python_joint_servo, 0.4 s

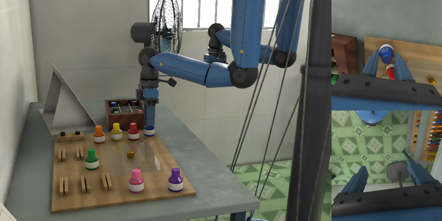R joints 0 -6 117 0 -111 33, 390 -216 120, 0 0 -100, 54 84 0, 94. L joints 14 -7 109 0 -102 33, 381 289 67, 0 0 -100, -73 68 0, 37. Torso joints 765. Base. Camera -396 1317 496, 54 -79 -29, -82 -57 1
right.servo_j([0.002, -0.102, 2.039, 0.001, -1.934, 0.569])
right.gripper.move(0.094)
left.servo_j([0.237, -0.126, 1.895, -0.003, -1.772, 0.582])
left.gripper.move(0.037)
torso.move(0.765)
base.move(0.000, 0.000, 0.000)

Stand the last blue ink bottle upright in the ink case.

left.servo_j([0.239, -0.127, 1.898, 0.000, -1.769, 0.580])
left.gripper.move(0.000)
